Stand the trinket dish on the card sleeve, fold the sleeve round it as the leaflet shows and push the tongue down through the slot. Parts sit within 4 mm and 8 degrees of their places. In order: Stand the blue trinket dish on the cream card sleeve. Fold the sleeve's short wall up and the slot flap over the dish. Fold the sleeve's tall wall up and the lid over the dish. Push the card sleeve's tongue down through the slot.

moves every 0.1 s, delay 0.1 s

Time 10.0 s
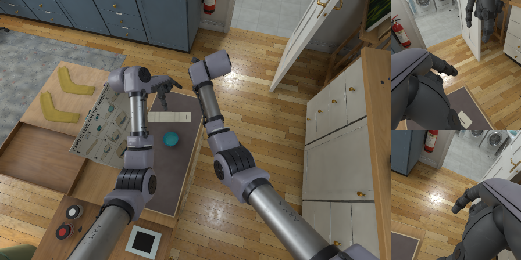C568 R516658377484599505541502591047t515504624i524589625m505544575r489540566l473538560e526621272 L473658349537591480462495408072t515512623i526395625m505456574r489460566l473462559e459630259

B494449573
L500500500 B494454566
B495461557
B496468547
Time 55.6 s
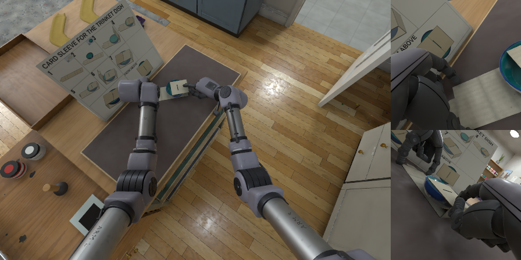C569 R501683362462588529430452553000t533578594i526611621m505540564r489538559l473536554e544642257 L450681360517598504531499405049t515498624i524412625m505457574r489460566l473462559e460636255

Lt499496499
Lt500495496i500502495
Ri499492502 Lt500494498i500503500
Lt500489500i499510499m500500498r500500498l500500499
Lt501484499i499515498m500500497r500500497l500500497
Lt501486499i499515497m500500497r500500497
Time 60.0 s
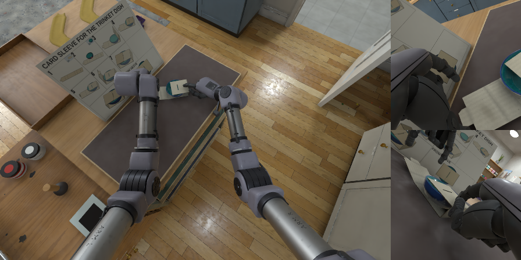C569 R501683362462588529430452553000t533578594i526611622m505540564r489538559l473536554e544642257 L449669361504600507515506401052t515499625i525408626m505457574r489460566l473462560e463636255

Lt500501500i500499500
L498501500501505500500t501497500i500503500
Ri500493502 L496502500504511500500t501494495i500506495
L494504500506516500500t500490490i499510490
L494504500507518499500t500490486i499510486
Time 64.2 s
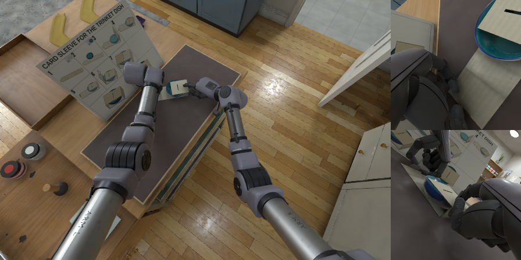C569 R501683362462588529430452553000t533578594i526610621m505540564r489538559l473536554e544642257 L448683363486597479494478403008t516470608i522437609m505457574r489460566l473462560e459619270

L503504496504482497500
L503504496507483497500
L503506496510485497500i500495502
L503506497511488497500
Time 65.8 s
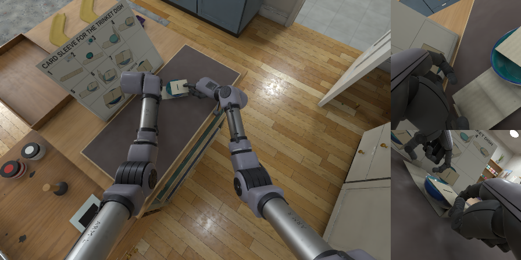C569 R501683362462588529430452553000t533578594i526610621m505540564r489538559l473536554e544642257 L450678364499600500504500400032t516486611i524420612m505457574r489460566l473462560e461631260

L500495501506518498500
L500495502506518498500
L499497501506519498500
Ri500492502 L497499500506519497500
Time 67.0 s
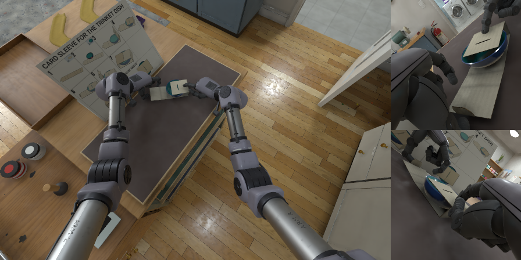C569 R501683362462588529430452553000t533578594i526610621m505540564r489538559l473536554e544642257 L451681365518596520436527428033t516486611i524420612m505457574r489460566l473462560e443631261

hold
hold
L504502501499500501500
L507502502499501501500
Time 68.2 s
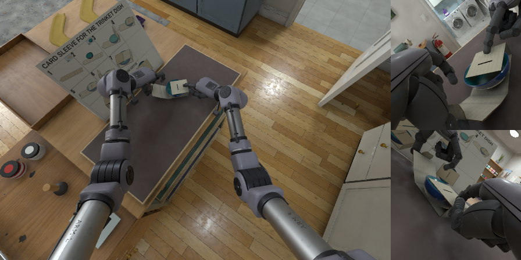C569 R501683362462588529430452553000t533578594i527611621m505540564r489538559l473536554e544642257 L458672366523594525435534432033t515487611i524420612m505457574r489460566l473462560e444631261

L524481505504500495500
L525486504504500495500
L525491504503500497500
L525497503
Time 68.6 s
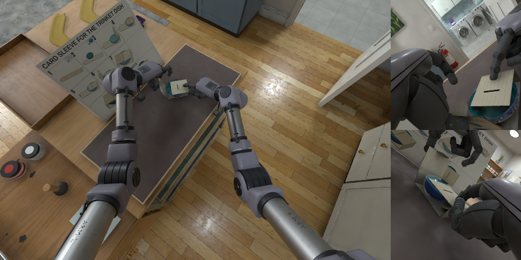C569 R501683362462588529430452553000t533578594i526610621m505540564r489538559l473536554e544642257 L467665368529591530438542434033t515487611i524420612m505457574r489460566l473462560e449632260

L524502503
L522505503
L518507502
L513508502t501500500
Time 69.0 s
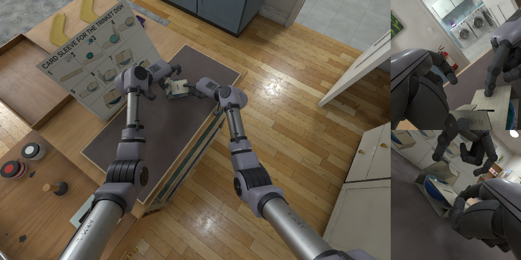C569 R501683362462588529430452553000t533578594i526610621m505540564r489538559l473536554e544642257 L477666370529591530438542434033t515487611i524420612m505457574r489460566l473462560e456631261

R500502499 L508509500
R500500499 L504507500
R500500499i500493502 L502505499
R500501499
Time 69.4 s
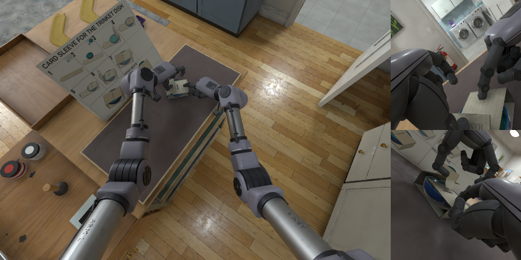C569 R501682362462588529430452554000t533578594i526609622m505540564r489538559l473536554e544642257 L480669370529591530438542434033t516487611i524420612m505457574r489460566l473462560e457630261

L500501499
Ri500495501
Ri500495501
R499501499 L500501499
R498501499 L501502500
R498501499 L501503500
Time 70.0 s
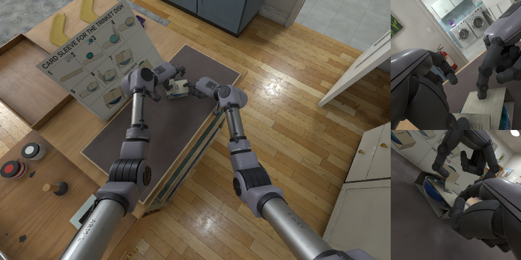C569 R501682362463588529430453554000t533578594i526608622m505540564r489538559l473536554e543642257 L480669370529591530438542434033t516487611i524420612m505457574r489460566l473462560e457630261

L502503500
R499501499i500496501
L501502500
R499501498 L501503500t500501500
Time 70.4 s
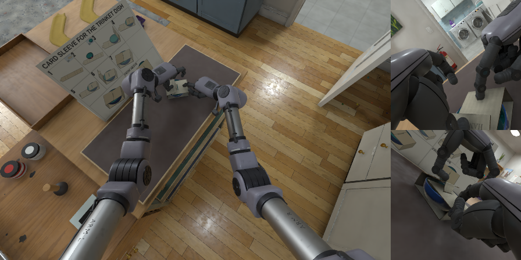C569 R500682362463588529430453554000t533578594i526607622m505540564r489538559l473536554e543642257 L480670370529591530438542434033t516487611i524420612m505457574r489460566l473462560e457630262

R499501498i500497501 Lt499501500
L502503499
R499502499i500498501 L502504500t499501501
hold
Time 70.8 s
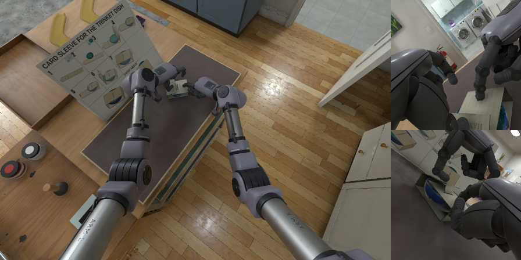C569 R500682361463588529430453554000t533578594i526607622m505540564r489538559l473536554e542642257 L480670370529591530438542434033t515487610i524420612m505457574r489460566l473462560e457630262

R499501499i500499501 L501504501t500501502
Ri500500501
Ri500501500
Ri501501500
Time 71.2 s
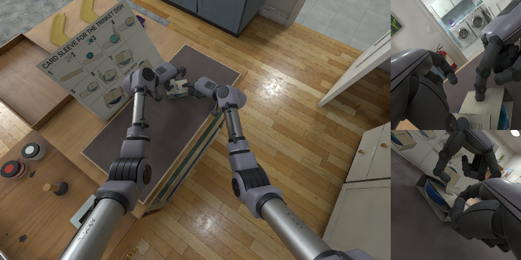C569 R500682361463588529430453554000t533578594i526608622m505540564r489538559l473536554e542642256 L480670371529591530438542434033t516486610i524420612m505457574r489460566l473462560e457629262

Lt499501503
R500501500i501501500
R500502500 L501502499
R500503500i501501500 L500500499
R500503500i501501500 L498496500
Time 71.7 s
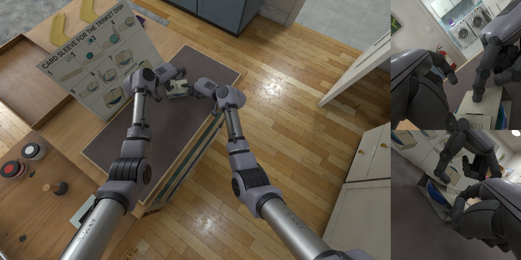C569 R500682361463588529430453554000t533578594i527612621m505540564r489538559l473536554e542642257 L481671370529591530438542434033t515487613i524420612m505457574r489460566l473462560e457629262

hold
R499501501i500499500 L499499501t500501500
R498501500i500498500 Lt500501499
Ri500498500 Lt500500499
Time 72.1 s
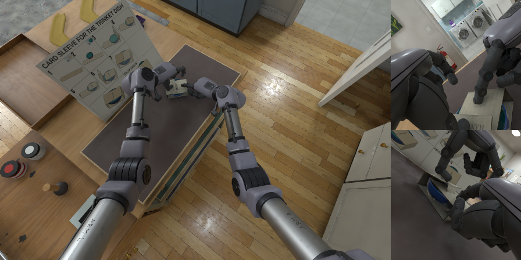C569 R499683361463588529430453554000t533578594i527614620m505540564r489538559l473536554e542642257 L480670371529591530438542434034t515488613i524420612m505457574r489460566l473462560e457629262

R498502499i500497501 Lt500500499
Ri500495501 Lt500500499
Ri500494502 Lt500500499
Ri500494502
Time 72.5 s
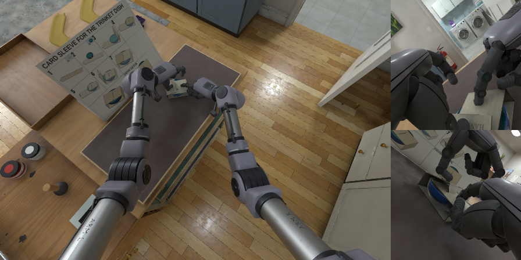C569 R499683361463588529430453554000t533578594i527613620m505540564r489538559l473536554e542642257 L480670371529591530438542434034t515487611i524420612m505457574r489460566l473462560e457629262

Ri500495502
Ri500495502 Lt500499500
Ri500494502
Ri500494502 L500500499
L500499499
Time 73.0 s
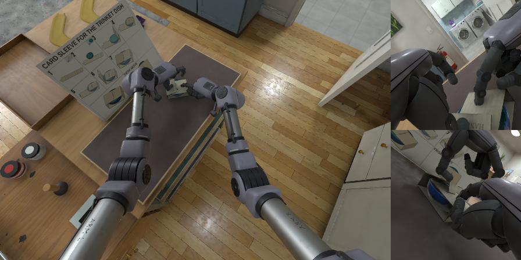C569 R499683361463588529430453554000t533578594i527612620m505540564r489538559l473536554e542642257 L480670371529591530438542434033t515486611i524420612m505457574r489460566l473462560e457629262

Ri500494502
Ri500493503
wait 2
R501502499i500493503
R503502499i500493503 Lt501501500
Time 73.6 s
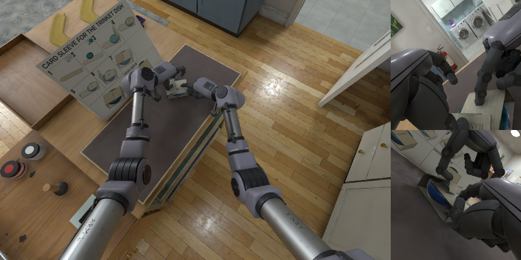C569 R499683361462588529430452554000t533578594i527611621m505540564r489538559l473536554e542642257 L480669371529591530438542434033t515486611i524420612m505457574r489460566l473462560e457630262

Ri500493503
Ri500493502
hold
Ri500493502
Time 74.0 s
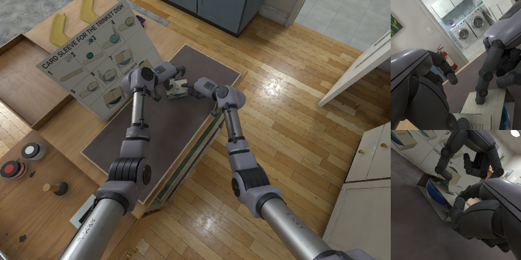C569 R499682361462588529430452554000t533578594i526610621m505540564r489538559l473536554e542642257 L480669371529591530438542434034t516487611i524420612m505457574r489460566l473462560e457630262

Ri500493502
Ri500493502
Ri500493502 L500502499
Lt499500501
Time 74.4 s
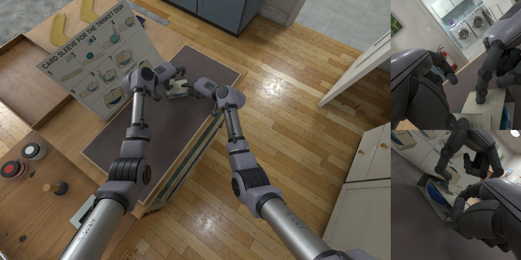C569 R499682361462588529430452554000t533578594i526610621m505540564r489538559l473536554e542642257 L480669371529591530438542434034t516487611i524420612m505457574r489460566l473462560e457630262

R500504499 L500503499
hold
R499503498 L500502500
R498503498 L500502500
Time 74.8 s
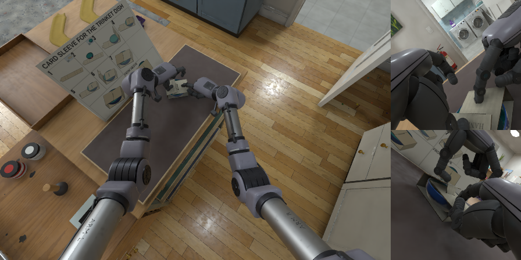C569 R499683362462588529430452554000t533578594i526610621m505540564r489538559l473536554e542642257 L480670371529591530438542434033t515487612i524420612m505457574r489460566l473462560e457630262

R497504498
R497504498
R497503497 L501501499t500500499
hold
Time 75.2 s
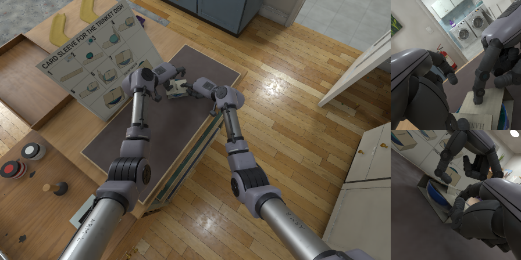C569 R498683361462588529430452554000t533578594i526610621m505540564r489538559l473536554e541642257 L480670371529591530438542434034t515487612i524420612m505457574r489460566l473462560e457629262

R498503498
R499503498499499499500 L500501499
hold
hold
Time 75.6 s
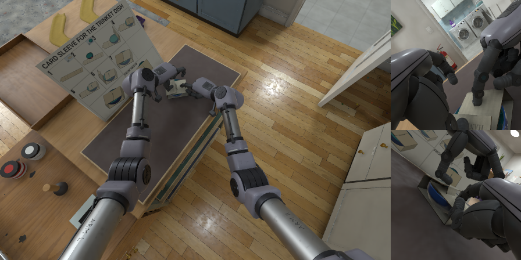C569 R498682361462588529430452554000t533578594i526610621m505540564r489538559l473536554e541642256 L480671371529591530438542434033t515487611i524420612m505457574r489460566l473462560e457629262

Ri500494503 L502502500
R499503498 L503502500
L504503500
R499504499i500495502 L502503499t501500501
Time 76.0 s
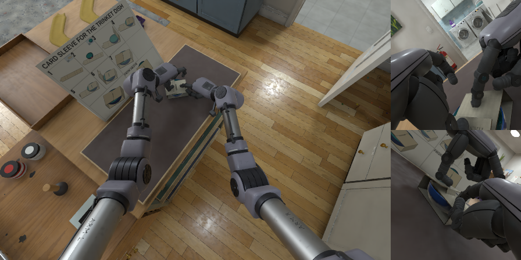C569 R498682361462588529430452553000t533578594i526610622m505540564r489538559l473536554e541642256 L481671371529591530438542434033t515487611i524420612m505457574r489460566l473462560e457629262

Ri500494502 L501504499
Ri500494502 L501504499
Ri500494502 L500504500
L500504500
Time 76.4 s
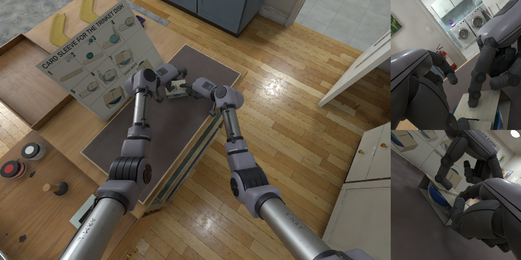C569 R497682361462588529430452553000t533578594i526610622m505540564r489538559l473536554e541642257 L482672371529591530438542434033t516487611i524420612m505457574r489460566l473462560e457629262

R501504499 L501503500
R503503499i500495501 Lt499500500
R505503500i500495501 L503501499
R505503500i500496501 L504502499
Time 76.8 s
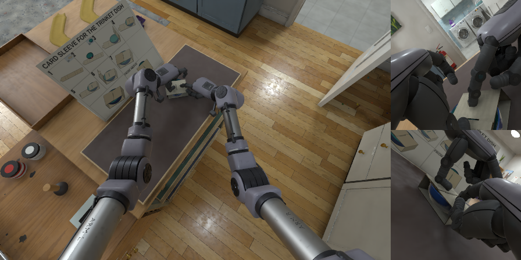C569 R498683361462588529430452553000t533578594i527611621m505540564r489538559l473536554e541642257 L482673371529591530438542434033t516487611i524420612m505457574r489460566l473462560e458628263

R505502500i500494502 Lt499500500
hold
R501502499i500493502 L500498499
R500501499i500493502 L499494499
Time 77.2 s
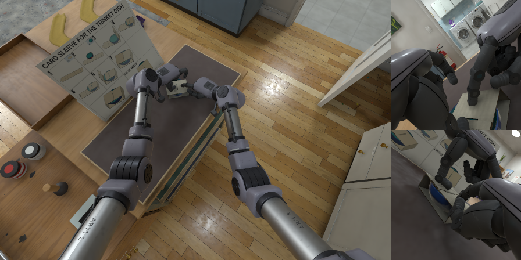C569 R499683361462588529430453553000t533578594i527611621m505540564r489538559l473536554e542642257 L483672371529591530438542434033t515486611i524420612m505457574r489460566l473462560e458629263

Ri500493502 L500489499t500501500
L501487499
Ri500494502 L501491499
Ri500493502
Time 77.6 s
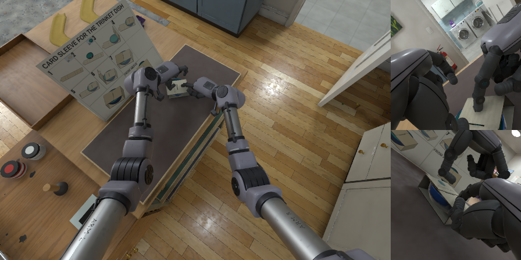C569 R499682362462588529430453553000t533578594i526610621m505540564r489538559l473536554e542641257 L483668371529591530438542434033t515487611i524420612m505457574r489460566l473462560e459629262

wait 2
Ri500493503
hold
L501500500
Ri500494502
hold
Ri500495502 L501500499
hold
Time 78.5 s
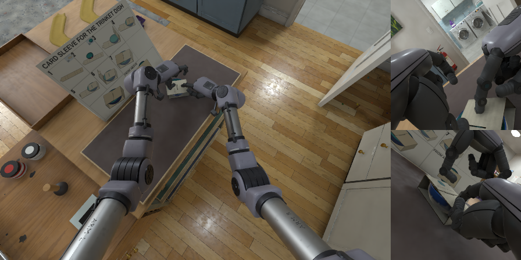C569 R499682362462588529430453553000t533578594i526609622m505540564r489538559l473536554e542642257 L483668371529591530438542434033t515487611i524420612m505457574r489460566l473462560e459629262

R501502498 L500500499499500499500t500502502i500499502
R503499498500502499500i500495501 L495500499495495498500t500505507i500495507
R505496497500503499500i500496501 L490501498489490497500t500508511i501492511
R509496499i500496501 L488501496486488496500t500508510i500491510
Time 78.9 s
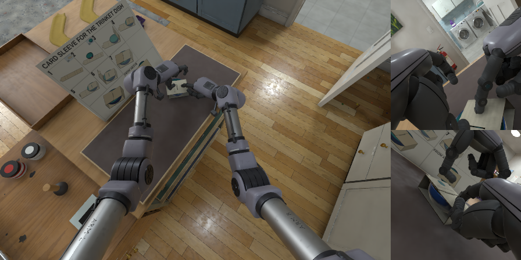C569 R499682361463588529430453554000t533578594i526609622m505540564r489538559l473536554e542642256 L482668371529591529440541432037t515489614i524418616m505457574r489460566l473462560e459629262

R511498501 L487501496486487495500t500510507i501491506
R510501503i500501500 L486500497486487496500t500510503i501490502
R506504501i500503499 L486501497486487496500t500510501i501490501
R502506500i500503499 L486501496485487496500t501509499i501490499
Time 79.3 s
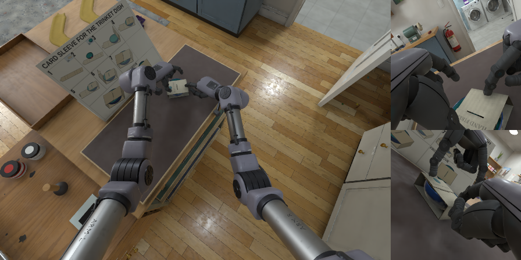C569 R503681361464588530431453555000t533578594i526606623m505540564r489538559l473536554e543643256 L477668369532594516456529415056t515502625i525405626m505457574r489460566l473462560e458630262

R500506500i500502499 L486501495486488496500t500507498
L486500496486488496500
L485500497486487496500t500503499
L486501498486488496500
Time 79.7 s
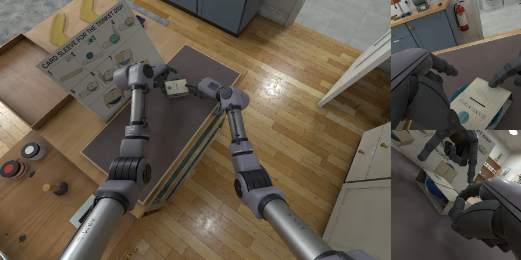C569 R504683361463588530431453555000t533578594i527612620m505540564r489538559l473536554e544643256 L471669367536593503474513404070t515511623i526395625m505457574r489460566l473462560e457629263

L488504498488489496500
Ri500497501 L491511498491493498500
L494518498495496499500
Ri500496502 L497522499
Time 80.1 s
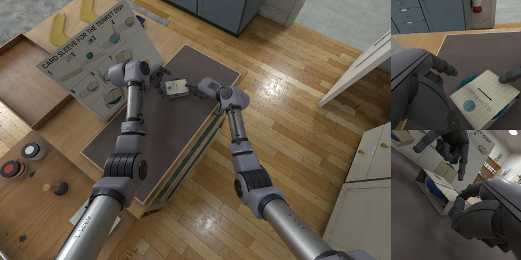C569 R504683362463588530431453555000t533578594i527612620m505540564r489538559l473536554e544643256 L467670365541591493489497401072t515513623i526395625m505457574r489460566l473462560e455626265

L498522499
L499515499
R499502499i500495502
hold
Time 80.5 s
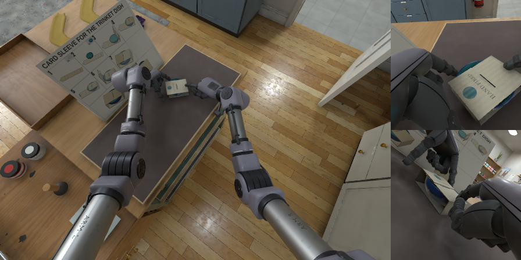C569 R504683362463588530431452555000t533578594i527612621m505540564r489538559l473536554e544643256 L466678365542591492490496401072t515513623i526395625m505457574r489460566l473462560e454626265

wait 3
Ri500495502
L501500499
Ri500494502 L503499498
R500502500 L505499496
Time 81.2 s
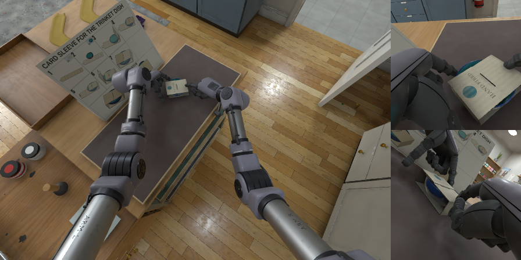C569 R504683361463588530431452555000t533578594i527611621m505540564r489538559l473536554e544643256 L466678365542591492490496401072t515513623i526395625m505457574r489460566l473462560e454626265

R502503500 L505500496
R503503500 L505500496
R503504500 L505500497
R503504500499501499500 L505500498i500501500
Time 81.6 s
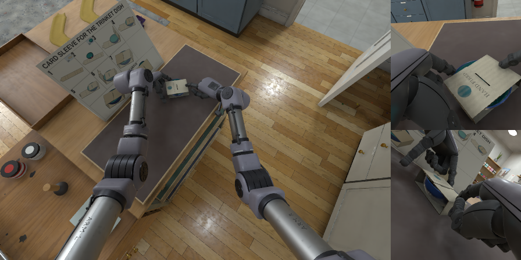C569 R504683362463588530431452555000t533578594i527611621m505540564r489538559l473536554e545643256 L468678364541591492490496401072t515513623i526394624m505457574r489460566l473462560e455628264

Ri499493502
R502503499
hold
Ri499492502
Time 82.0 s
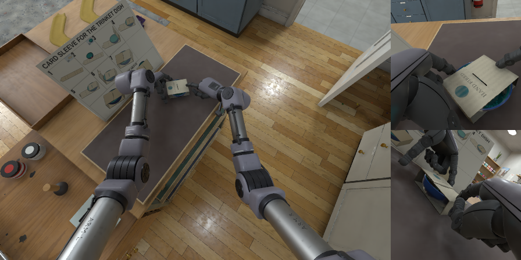C569 R504683362463588530432452555000t533578594i527612620m505540564r489538559l473536554e545643256 L469678363541591492490496401072t515513623i526395624m505457574r489460566l473462560e456628263

hold
Ri499491503
hold
hold
Ri499491503
hold
hold
Ri499490504
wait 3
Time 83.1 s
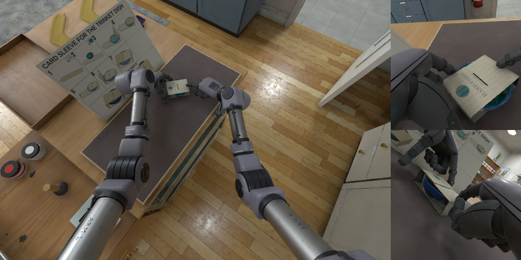C569 R504683362463588530432452555000t533578594i526610621m505540564r489538559l473536554e545643256 L469678363541591492490496401072t515513623i526395624m505457574r489460566l473462560e456628263

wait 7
Ri499491502
hold
hold
hold
Ri499490503
hold
hold
hold
hold
hold
Ri499490504
hold
hold
hold
hold
Ri499491503
hold
hold
Ri499491502
hold
hold
hold
hold
Ri499491503
hold
hold
hold
hold
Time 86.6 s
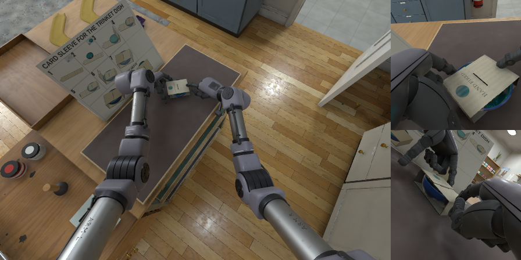C569 R505683362463588530432452555000t533578594i526610621m505540564r489538559l473536554e545643256 L469678363541591492490496401072t515513623i526395624m505457574r489460566l473462560e456628263

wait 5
Ri499490504
hold
R502502500499499499500 L494499499500499500500
R503499502499498499500i499491503 L485497500500497500500
R508498503498498498500i499491503 L478496496
R514500503i499491502 L478496491
R515506503498500497500 L484498484
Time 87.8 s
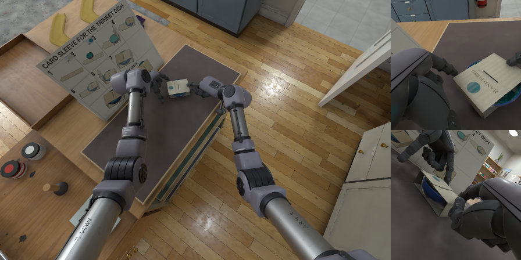C569 R506682363463588529430453554000t533578594i526607623m505540564r489538559l473536554e546642257 L464677363542591493493496400072t515513623i526395624m505457574r489460566l473462560e454630262

R509515501497500496500i500496501 L495500477
R504519499497500496500 L502501474
R501522497i499492503 L508501473
R498520496 L507501481
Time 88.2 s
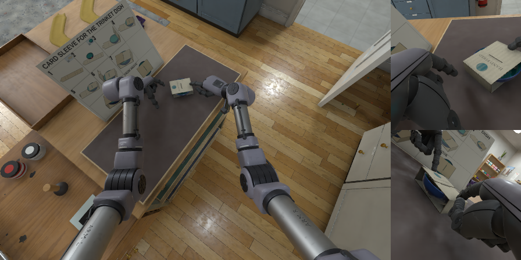C569 R509683364464589528429455554000t533578594i527615619m505540564r489538559l473536554e549641259 L460676355542591493493496400072t515513623i526395624m505457574r489460566l473462560e453638254

Ri499487505 L503501490
hold
R498513497496500495500i498481508
Ri498478509
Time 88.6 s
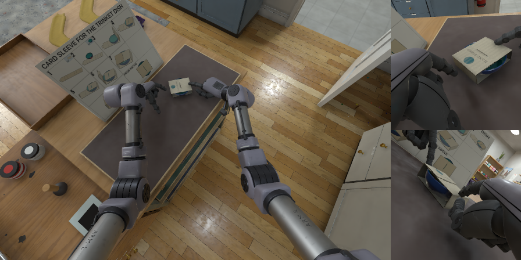C569 R509685364463588529430453554000t533578594i528622615m505540564r489538559l473536554e549642259 L462677350542591493493496400072t515513623i526395624m505457574r489460566l473462560e455641250

Ri498477509
Ri498475510
Ri497474510
Ri497472510 L498500498
Ri497472510
Ri497470510
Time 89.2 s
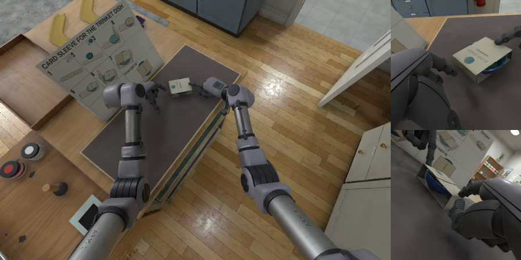C569 R509685364463588529430453554000t533578594i528620616m505540564r489538559l473536554e549641259 L462677350542591493493496400072t515513623i526395624m505457574r489460566l473462560e454641250

R498514496i497470509
Ri497469509
Ri497468509
Ri497467509
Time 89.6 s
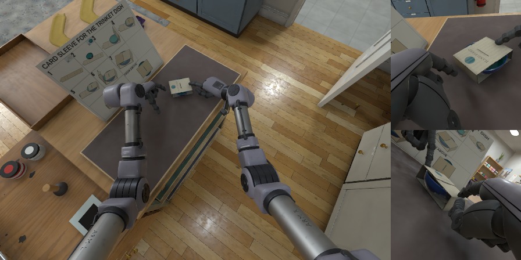C569 R509685364462588529430453554000t533578594i527618618m505540564r489538559l473536554e549641259 L462676350542591493493496400072t515513623i526395624m505457574r489460566l473462560e454641250

Ri497466509
R500514496
R500507497i497466508
R500501499i497466508
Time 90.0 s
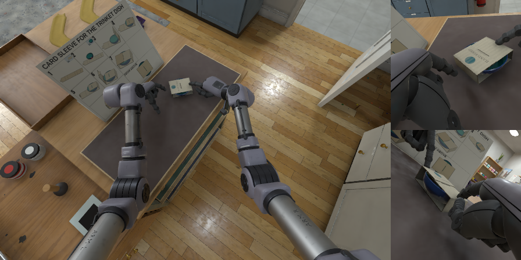C569 R509684364462588529430452554000t533578594i527615619m505540564r489538559l473536554e549641259 L462676350542591493493496400072t515513623i526395624m505457574r489460566l473462560e454641250

R500498500i497466507
R501496500
R503495499i497473503
R503494497i498477502
